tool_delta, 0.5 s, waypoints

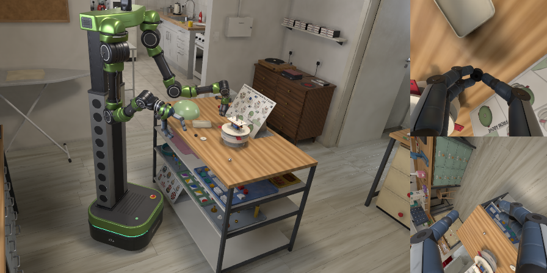R -75 768 1480, 56 78 -30, -75 62 22, 72, tips 0 -45 145, 12 44 147, -12 44 147. L 223 981 2233, -3 100 -6, 48 7 87, 11, tips 0 13 142, 12 -17 146, -12 -12 144. Base. Camera 1093, 4 47 88, 100 -9 0

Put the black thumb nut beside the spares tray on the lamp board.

R500500500500500500501t500500500i500500500m500500500 L402396414501499473489t500481491i500523489m500513494 B500500500
